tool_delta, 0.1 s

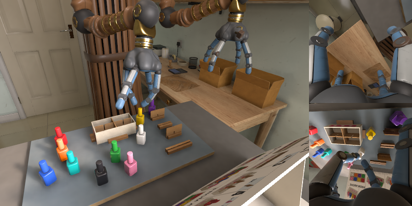R -47 293 536, -8 96 -27, 95 -1 -31, 13, tips 0 -17 179, 140 0 163, 0 16 179, -146 0 157. L 335 227 793, 0 100 -1, -79 -1 -61, 195, tips 0 110 179, 110 0 179, 0 -110 179, -110 0 179. Camera 445, 1 49 87, 100 -2 0

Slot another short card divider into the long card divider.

R505521499505500516500t500500500i503500497m500500500r500500500 L500500500
